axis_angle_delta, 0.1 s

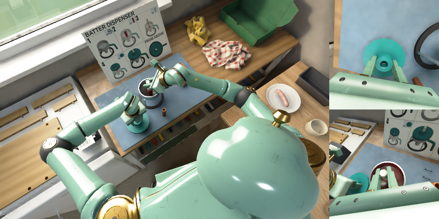R 558 68 153, 44 58 -69, 80 -60 0, 17. L 435 168 41, 0 0 -100, 40 -91 0, 42. Base. Camera 106 109 877, 38 -10 -92, -30 -95 -2

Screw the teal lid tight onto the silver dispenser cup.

right position: 0.0 0.0 0.0; gripper: 0.0
left position: 0.1 0.0 1.6; rotation: 0.00 -0.01 1.00 5.1; gripper: 3.3
base: 0.0 0.0 0.0
